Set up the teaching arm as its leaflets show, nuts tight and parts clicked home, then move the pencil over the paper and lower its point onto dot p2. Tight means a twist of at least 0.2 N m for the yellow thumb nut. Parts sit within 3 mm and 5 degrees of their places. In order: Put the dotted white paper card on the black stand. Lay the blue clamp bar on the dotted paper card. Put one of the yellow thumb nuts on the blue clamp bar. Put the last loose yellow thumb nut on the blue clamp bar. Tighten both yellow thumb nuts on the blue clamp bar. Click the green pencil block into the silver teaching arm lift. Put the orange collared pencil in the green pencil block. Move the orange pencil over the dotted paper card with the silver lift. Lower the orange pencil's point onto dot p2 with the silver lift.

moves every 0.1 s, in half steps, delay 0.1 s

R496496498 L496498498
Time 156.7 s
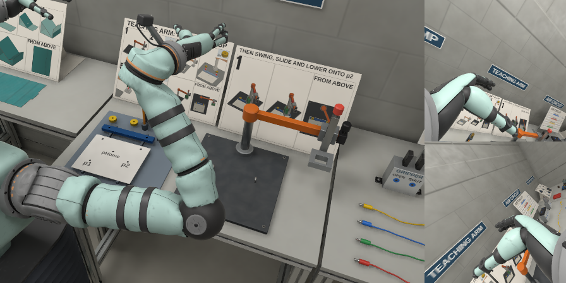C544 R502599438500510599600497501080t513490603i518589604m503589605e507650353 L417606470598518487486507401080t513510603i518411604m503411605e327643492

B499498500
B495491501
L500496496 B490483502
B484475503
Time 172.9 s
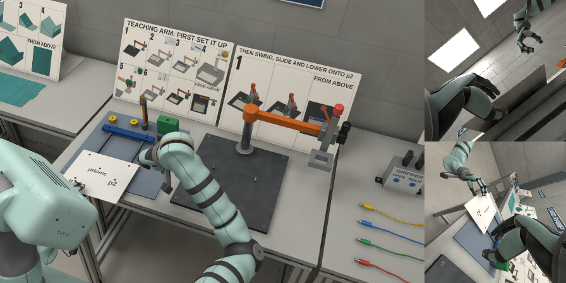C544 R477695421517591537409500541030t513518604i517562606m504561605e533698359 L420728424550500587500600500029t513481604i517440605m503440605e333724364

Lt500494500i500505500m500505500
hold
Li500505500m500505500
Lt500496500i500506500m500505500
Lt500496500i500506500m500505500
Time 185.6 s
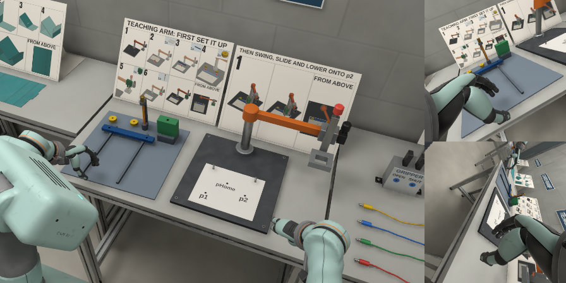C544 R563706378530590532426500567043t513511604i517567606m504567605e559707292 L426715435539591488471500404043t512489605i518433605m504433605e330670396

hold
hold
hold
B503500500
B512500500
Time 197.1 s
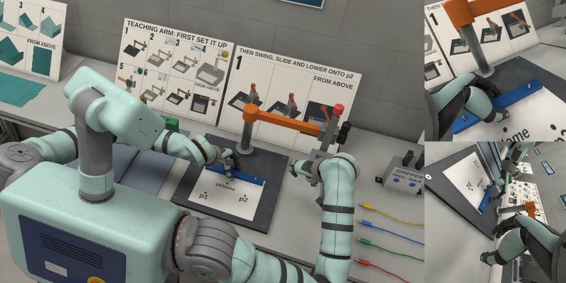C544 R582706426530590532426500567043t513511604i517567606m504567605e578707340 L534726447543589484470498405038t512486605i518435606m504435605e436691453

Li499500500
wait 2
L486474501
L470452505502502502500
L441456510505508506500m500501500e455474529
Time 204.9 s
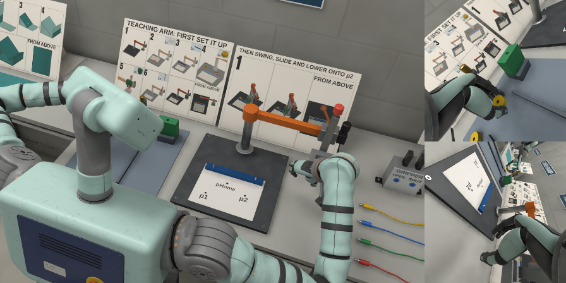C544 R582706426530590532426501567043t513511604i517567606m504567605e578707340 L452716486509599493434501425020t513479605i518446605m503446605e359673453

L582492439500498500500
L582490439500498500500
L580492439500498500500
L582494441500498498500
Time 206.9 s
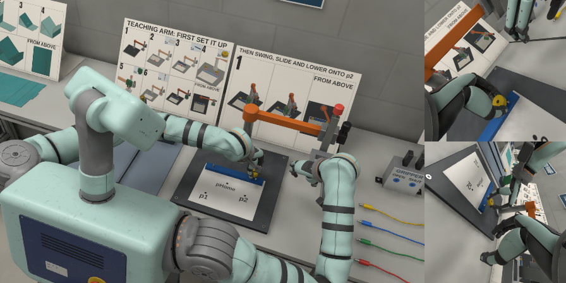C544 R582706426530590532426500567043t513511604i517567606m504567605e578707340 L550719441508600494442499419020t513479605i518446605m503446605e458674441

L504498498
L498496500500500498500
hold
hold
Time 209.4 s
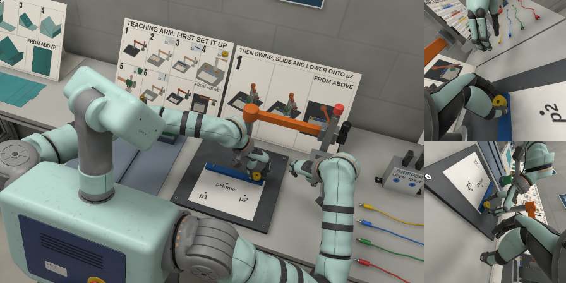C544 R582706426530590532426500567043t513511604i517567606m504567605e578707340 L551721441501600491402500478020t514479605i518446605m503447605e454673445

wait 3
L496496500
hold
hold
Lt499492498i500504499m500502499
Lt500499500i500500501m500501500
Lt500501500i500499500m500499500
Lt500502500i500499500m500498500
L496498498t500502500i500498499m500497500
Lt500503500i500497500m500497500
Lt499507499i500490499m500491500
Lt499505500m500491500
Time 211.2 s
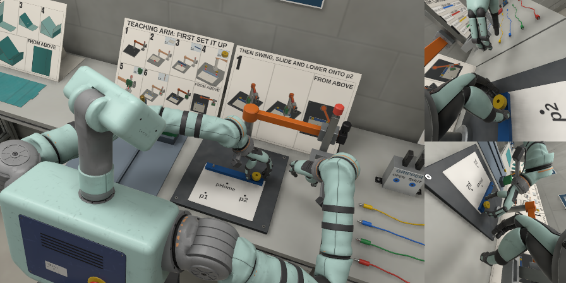C544 R582706426530590532426500567043t513511604i517567606m504567605e578707340 L551722441501600492403499478039t513487605i518435605m503435605e454673445

L496480498e502486500
L496450498m501500500e502468502
L484430500500498500500
L464422506500494500500
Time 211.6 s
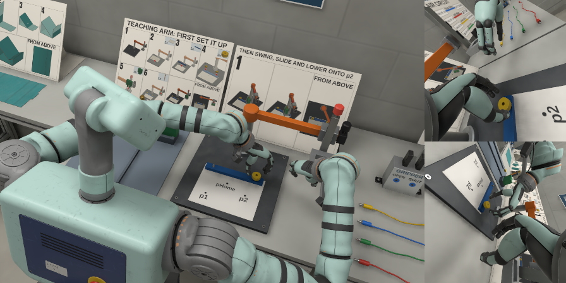C544 R582706426530590532426500567043t513511604i517567606m504567605e578707340 L551715441501600492403500478039t513486605i518435605m503435605e454669446

L437436513500488500500
L411462518498484498500
L397478519498482500500
L393484519498482500500
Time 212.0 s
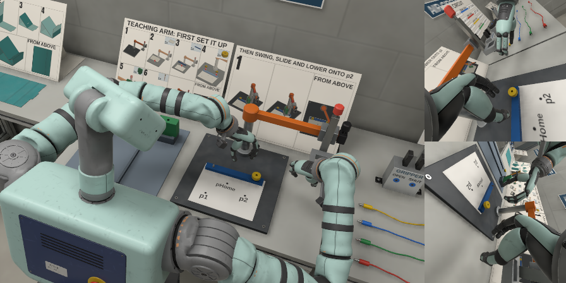C544 R582706426529590532426500567043t513511604i517567606m504567605e578707340 L536704444504600492405501468039t513486605i518435605m504435605e442661455

L394486521498482500500
L394486521498480502500
L394488523498480502500
L396488525498482502500
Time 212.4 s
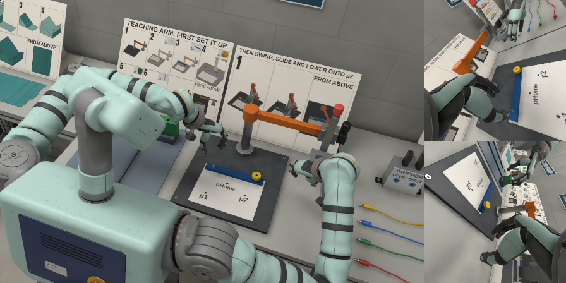C544 R582706426529590532426500567043t513511604i517567606m504567605e578707340 L513701450506600492411502454039t513486605i518435605m504435605e421656463

L397490529498482502500
L397492535498480502500
L400494539498480502500
L402494543498480502500
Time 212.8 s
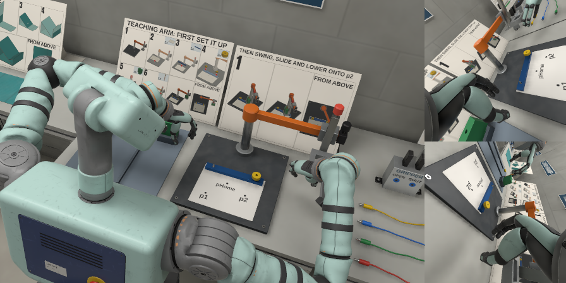C544 R582706426529590532426500567043t513511604i517567606m504567605e578707340 L491699457507599492419501442039t513486605i518435605m504435605e399653465

L402496547498480500500
L405498550498480500500
L409500556500480500500e416492469
L410502562500480502500
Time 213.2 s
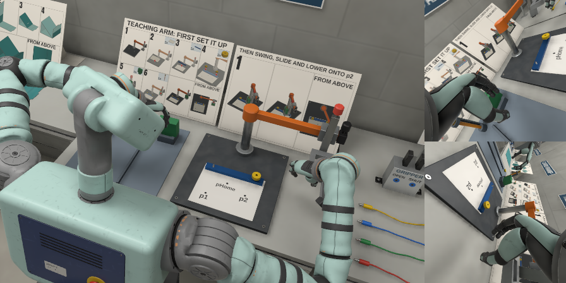C544 R582706426529590532426500567043t513511604i517567606m504567605e578707340 L471699468509599493428501430039t513486605i518435605m504435605e377652461

L414504561498480502500
L416504565498480500500
L419504567500480500500
L419504567500480500500
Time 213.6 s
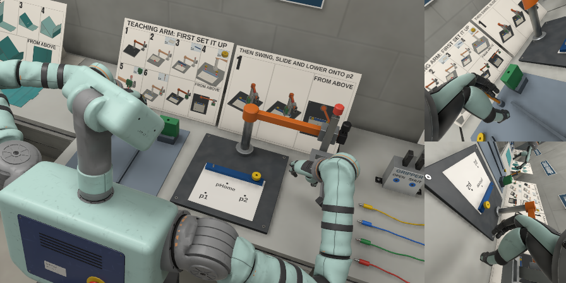C544 R582706426530590532426500567043t513511604i517567606m504567605e578707340 L452700483510599493440500420039t513486605i518435605m504435605e362651453

L418506565500482500500
L418508565500482500500
L426524558500484500500
L438552545502488502500
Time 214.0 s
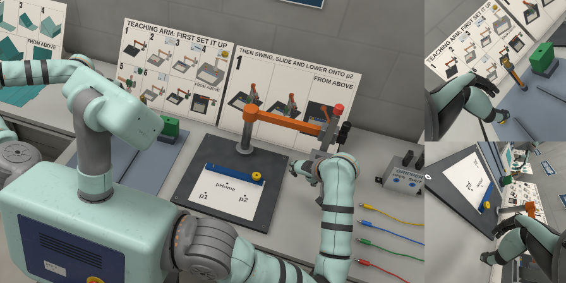C544 R582706426530590532426500567043t513511604i517567606m504567605e578707340 L434703498511599494451500413039t513486605i518435605m504435605e353651446

L455564529
L471556515502498500500
L486538503
L494516499
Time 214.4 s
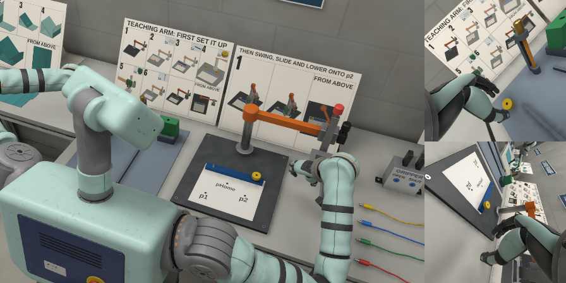C544 R582706426530590532426500567043t513511604i517567606m504567605e578707340 L426716504511599495455500411039t513486605i518435605m504435605e350656445

hold
hold
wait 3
L502498498
hold
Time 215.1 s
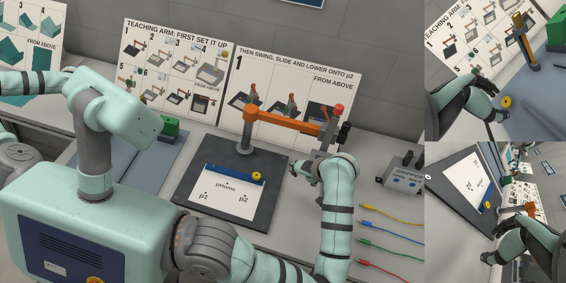C544 R582706426530590532426500567043t513511604i517567606m504567605e578707340 L426717504511599495455501411039t513486605i518435605m504435605e350656444

hold
L500496498
hold
L500500500
L505520510498500500500
L512540517
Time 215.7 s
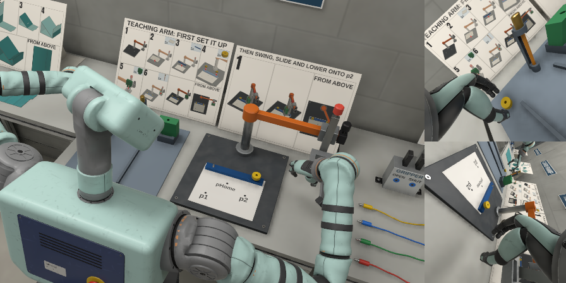C544 R582706426530590532426500567043t513511604i517567606m504567605e578707340 L426717504511599495455501411039t513486605i518435605m504435605e350657445

L509542513
L502534504500500500500
L498518498e509502507
Le504498504
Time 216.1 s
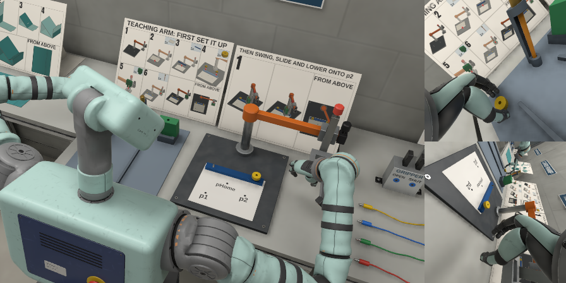C544 R582706426530590532426500567043t513511604i517567606m504567605e578707340 L428726507511599493455499411039t513486605i518435605m504435605e353662448

hold
hold
hold
L500498498t500497500i500503500m500503500
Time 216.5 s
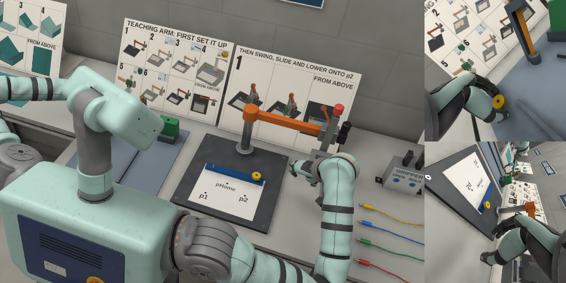C544 R582706426530590532426500567043t513511604i517567606m504567605e578707340 L428727506511599494455499411039t513486605i518435605m504435605e353661448

Lt500494500i500505500m500505500
Li500505500m500505500
Lt500495500i500506500m500505500
Lt500495500i500506500m500505500
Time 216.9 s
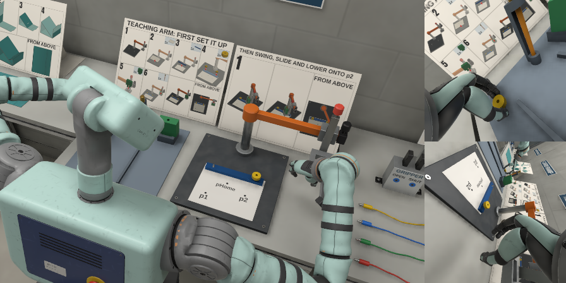C544 R582706426530590532426500567043t513511604i517567606m504567605e578707340 L428727506511599494455499411030t513482605i518439605m504439605e353661449

Lt500495500i500506500m500505500
Lt500495500i500506500m500505500
Lt500500499i500501500m500505500
Lt500494498i500504498m500501499
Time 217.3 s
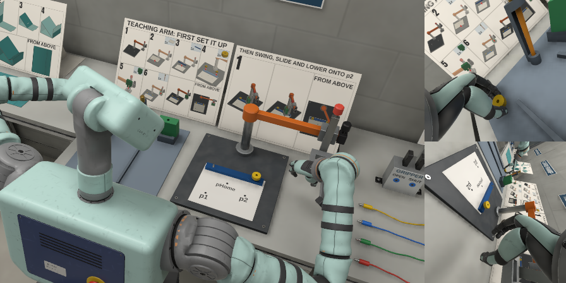C544 R582706426530590532426500567043t513511604i517567606m504567605e578707340 L428727506511599494455499411023t513479605i518444606m504444606e353661449

Lt501489497i499506498m500502499
L498496498t501484496i499509497m500502498
L498484498
L500472498t501487497m500504498
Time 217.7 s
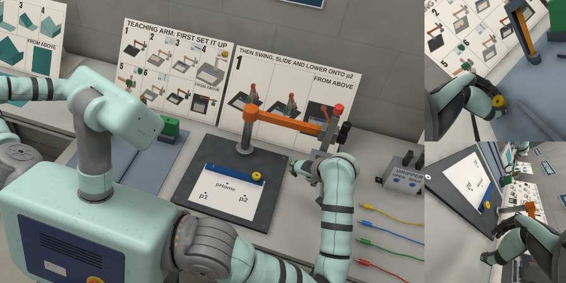C544 R582706426530590532426500567043t513511604i517567606m504567605e578707340 L428727506511599494455499411021t512478604i518445605m504444605e353661448

L500470498t502490498i500508498
L500472498t502492498i500506498m500503499
hold
L498494498t501491498
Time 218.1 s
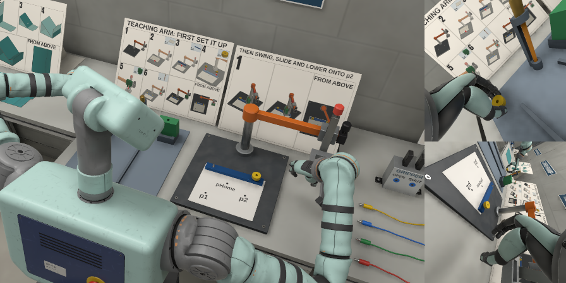C544 R582706426530590532426500567043t513511604i517567606m504567605e578707340 L428722506511599494455499411021t513478604i518445605m504444605e353659448

Li499506499
hold
hold
R483500508492492505500 L511478489500498500500
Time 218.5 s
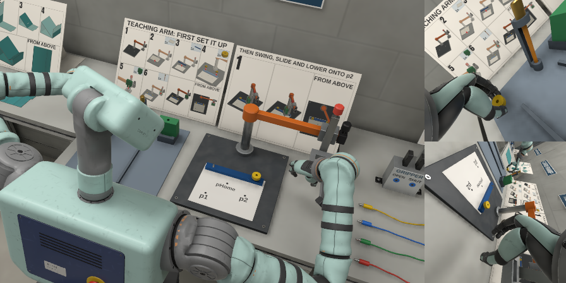C544 R582706426530590532426500567043t513511604i517567606m504567605e578707340 L428721506511599494455499411021t513478604i518445605m504444605e352659448

R465504516483486512500 L528460477
R460504518479484514500 L550468460500496500500
R460504518479482514500 L568486444500492500500
R460506518479482514500 L576492440500490500500
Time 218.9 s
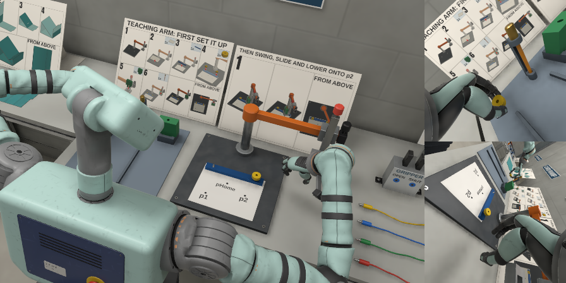C544 R576707429521595525420502560043t513511604i517567606m504567605e581701345 L434716501511599494457499410021t513478604i517445606m504444605e354657449

R458506521479482514500 L576492438500492500500t500489498i500508498m500503499
R456504521479482514500e504484556 L576494438500492500500t501488497m500504499e558502538
R452506521479482514500e498492559 L578494439498492500500t501487497i500509498
R444512526483484512500 L578494441498492500500
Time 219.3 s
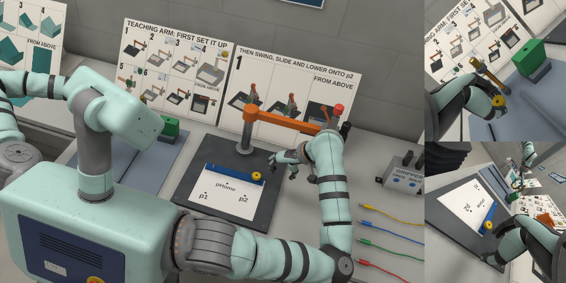C544 R566709434508599510412502548043t513511604i517567606m504567605e583695355 L451715488511599495463500407021t512478604i518445606m503444605e364658456

R437516529487488509500 L580494441500490500500
R444514524 L581496445500490500500i499508497
R460512516498498502500 L583498449500490500500
R477506509 L585498449500490500500
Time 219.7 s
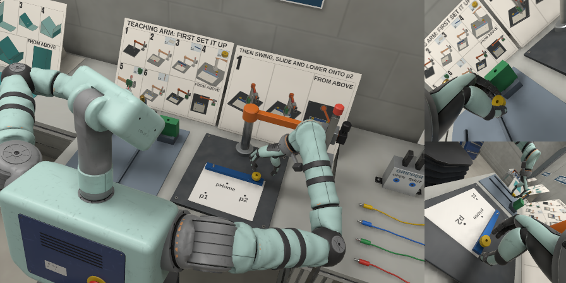C544 R554713440501600500408501540043t513511604i517567606m504567605e581696366 L469715476511599495470499405020t512478604i518445606m503444605e383658464

L585498453500490500500
L586500457500490500500
L586502459500490498500
L588502460500492498500
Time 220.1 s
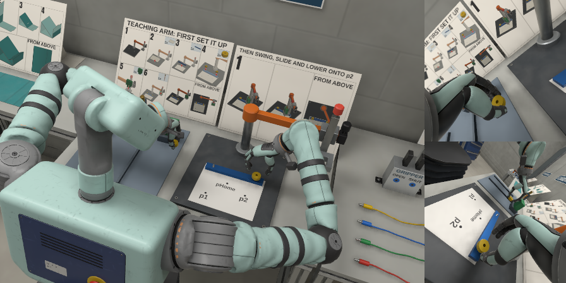C544 R551714441500600500408500539043t513511604i517567606m504567605e580697368 L488715466510599496478498402020t512478604i518445605m503444605e408657466

L587504463500492500500
L585504463500490500500
L581504463500492498500
L563508469502496498500
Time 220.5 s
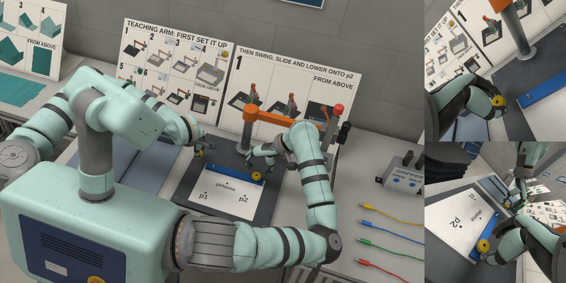C544 R551714441500600500408500539043t513511604i517567606m504567605e580697367 L508717457510599496485498401020t512478604i518445605m503444605e431657460

L540510478502498498500
L519504490
hold
Lt501490498i500507499
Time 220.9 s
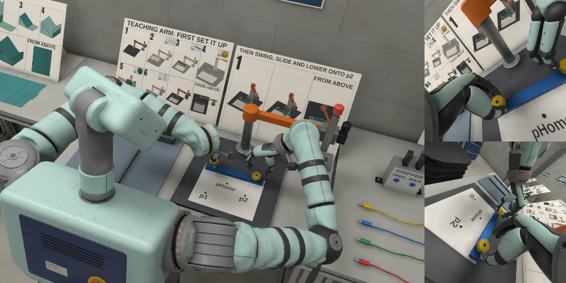C544 R551714441500600500408500539043t513511604i517567606m504567605e580697368 L519719452510599497488499401020t512478604i518445605m503444605e442659455

L496496498t501491498i500505499m500503499
hold
Li499506498
Lt501491498
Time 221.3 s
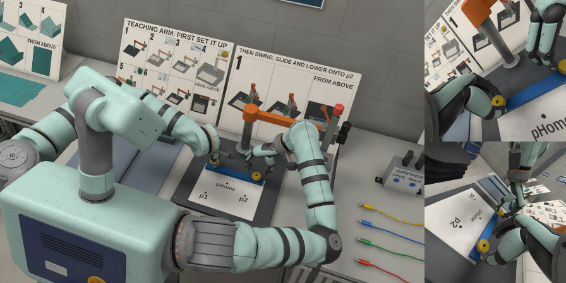C544 R551714441500600500408500539043t513511604i517567606m504567605e580697368 L519719452511599497488499401021t512478605i518445606m503444605e442659455

hold
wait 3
R496496498 L496496498
hold
hold
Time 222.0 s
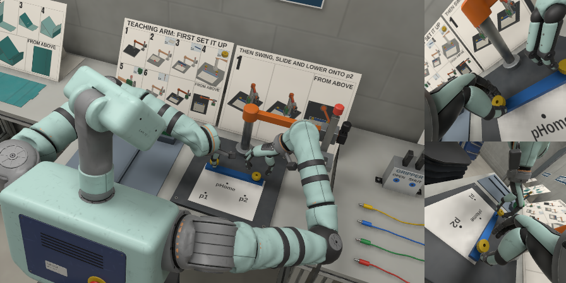C544 R551714441500600500408500539043t513511604i517567606m504567605e580697368 L519719452511599497487499401021t512478605i517445605m503444605e442659455

hold
L498500498502498502500
L498502498
L498504498
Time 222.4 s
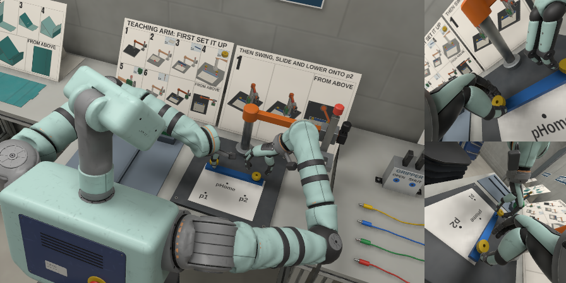C544 R551714441500600500408500539043t513511604i517567606m504567605e580697368 L519719452510599498488499401021t512478605i517445605m503444605e442659454

L496506500
L496506500
L498506498500502500500
L498502498500516500500
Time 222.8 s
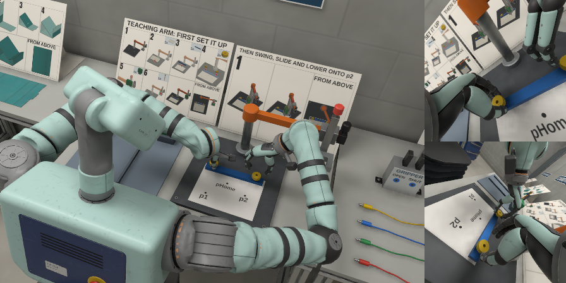C544 R551714441500600500408500539043t513511604i517567606m504567605e580697368 L519721453510599498488499401021t512478605i518445605m503444605e442660454

L498498498500532500500t501490498
L498498498500538500500t500489497i500507498m501504499
L498498498500538500500t500488497i500508498
L498498498500538500500
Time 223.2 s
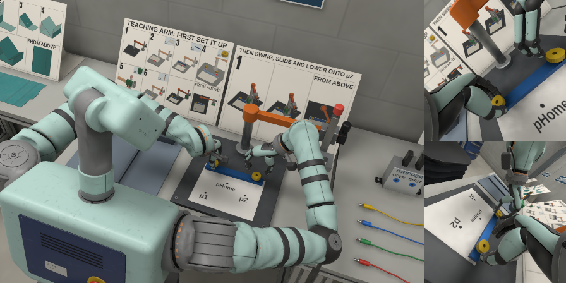C544 R551714441500600500408500539043t513511604i517567606m504567605e580697368 L519722452509600496466499406020t513478604i518445605m503444605e438663457

L498498498500538498500
L498498498500538498500
L496498498500538500500
L498498498500538500500
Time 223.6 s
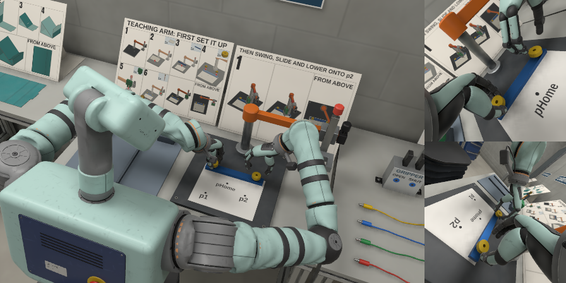C544 R551714441500600500408500539043t513511604i517567606m504567605e580697368 L519722452508600494440500420020t513478604i518446605m504444605e431666460

L498498498500536498500
L496498500500522498500
hold
hold
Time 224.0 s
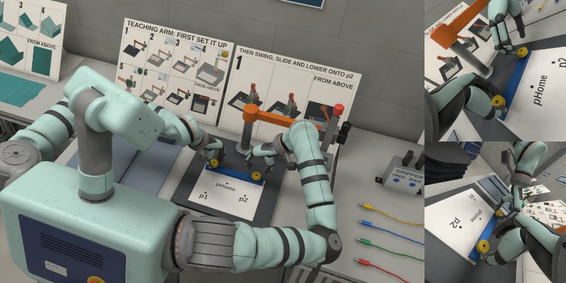C544 R551714441500600500408500539043t513511604i517567606m504567605e580697368 L518722452507599492425500434020t513478605i518446605m504444605e427669462

L498498498
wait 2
R498512500 Lt500494499i500504499m500502499
R498530500 L498498500500498500500t499500500i500501500m500501500
R498534500502502500500 L498498500500488502500t500501500i500499500m500499500
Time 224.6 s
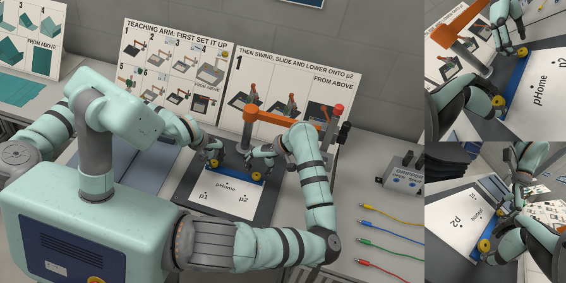C544 R551716441500600500408500539043t513511604i517567606m504567605e580698367 L519722452507599492425500434021t513478605i518446605m504444605e427669462

R498528500e486528499 L498498498503476506500t500501500i500498500m500498500
R498514500500500500500 L496498498505470506500t500502500i500497500m500497500
L496498498505468506500t500502500i500497500m500497500
L498498498505468506500t500508500i500491500m500492500
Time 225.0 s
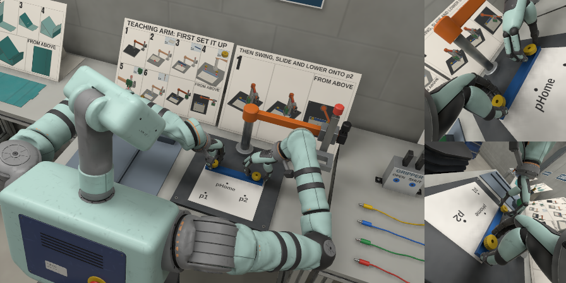C544 R551722441500600500408500540043t513511604i517567606m504567605e578703367 L518722452504600495439499421025t513480605i518443605m504442605e431667461

L498496498505468506500t500508500i499490500m500491500
L498498498505472506500
L498498498505476506500
L496496498502484504500
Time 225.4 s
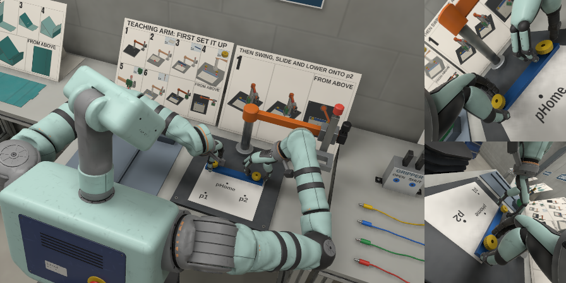C544 R551722441500600500408500540043t513511604i517567606m504567605e578703367 L518722453501600499458499409042t513488605i518433605m504433605e438663457

hold
hold
hold
hold
R471498493 L495498525502502498500
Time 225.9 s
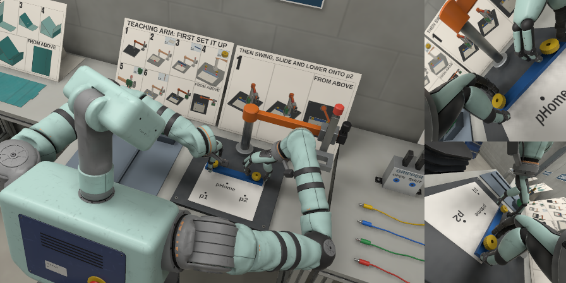C544 R551722441500600500408500540043t513511604i517567606m504567605e578703367 L518722452500600499463499407043t513489605i517433605m504432605e440662456

R447498492 L493498549
R446496502 L499496550
R457496513 L511496543
R473496525t498508500 L523498528t503490500
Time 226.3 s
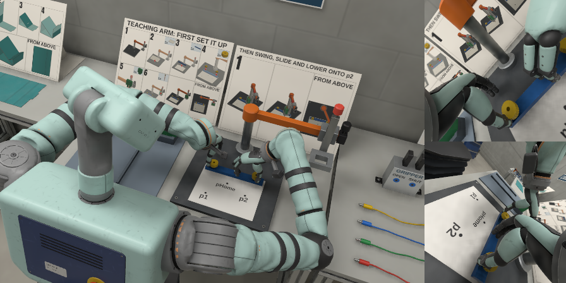C544 R542722441500600500408500540050t516504604i517567606m504567605e577704367 L518722461500600500462500408052t508497604i517433605m504432605e437664458

R489498533t496508500 L531498511t507489500
R509498529t493506500 L531498491t508492500
R524498518 L521498474t507496500
R530496501t496499500e498500502 L504496463t503500500
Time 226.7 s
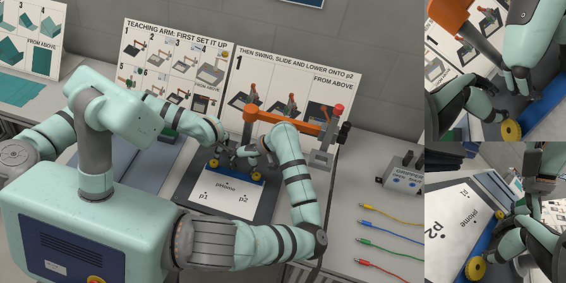C544 R541722448500600500408500540039t513515604i517567606m504567605e575704373 L524722463500600500462500408040t513485604i517433605m504432605e441665455

R529496487e503502490 L488496461t501503500
R519498474t501495500e508500479 L475496473t499506501
R507496467t503493500e509502475 L466496487t496509501
R489496469t506493500 L467498508t493509501
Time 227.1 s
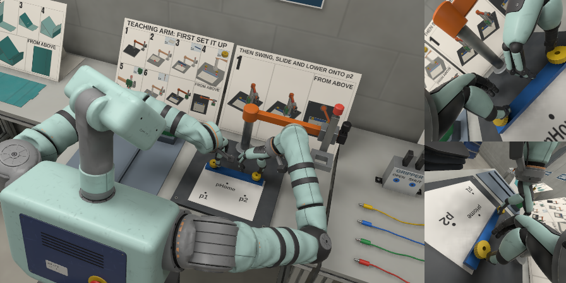C544 R547722445500600501408500540039t506515604i517567606m504567605e576703371 L522722457501600500462500408038t521484604i517433605m504432605e442664455

R471496477t509496501 L470498523t491507500
R461496492t511501501 L484496534t487502500
R459496510t509507501 L500498538t487493500
R473498525t504510500 L516498535t489486500
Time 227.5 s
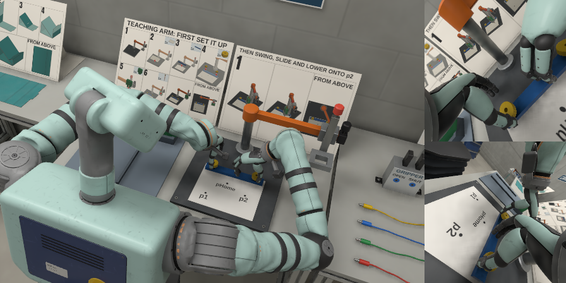C544 R542722441500600501408500540052t515502604i517567606m504567605e577704368 L519722460501600500462500408059t515504604i517433605m504432605e437664458

R489500533t500511500 L530498521t496482500
R511500529t497507500 L532498497t503484500
R524498516t497503500 L524496475t507489500e523494486
R530494497t495499500 L506496463t507495500
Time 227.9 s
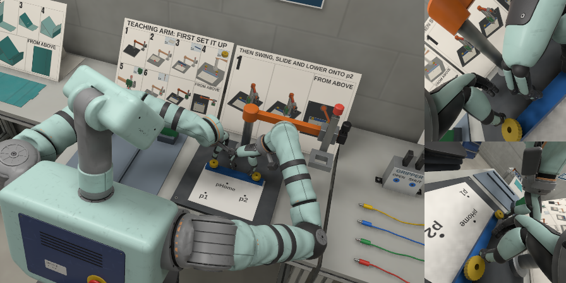C544 R541722448500600500408500540038t517516604i517567606m504567605e575704374 L524722463500600500462500408040t505485603i517433605m504432605e441665455

R531494485t496495500 L488496461t507500500
R521498474t498490501 L475498471t505507501
R508498465t502487501e505506475 L466498484t501514502
R488496465t506487501e502510480 L466500502t496520503
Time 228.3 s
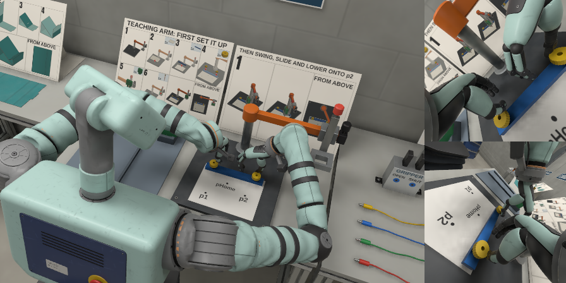C544 R547722445500600500408500540037t505518603i517567606m504567605e577703371 L522722457501600500462501408025t520470601i517433605m504432605e442663455

R471494471t511490501e499508488 L467500516t491525504
R459494488t512498501 L477500527t489529504
R457494509t510503501 L491502531t484531503
R468496523t505507501 L507504523t481531501
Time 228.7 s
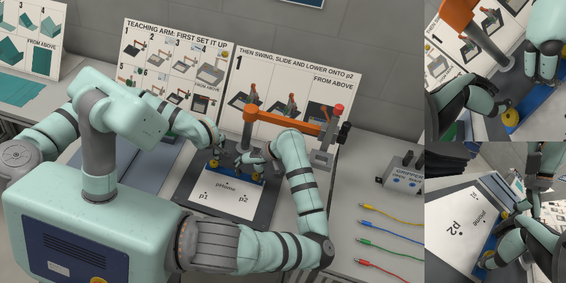C544 R543722441500600501408500540053t516501604i517567606m504567605e577704368 L520721461501600500463501407032t528477603i517433605m504432605e438663457

R485498530t500510501 L519504508t480528499
R507498527t495510500 L523506488t480524496
R524498520t492508500 L517506472t482520495
R532498503t490502500 L504504461t487519495
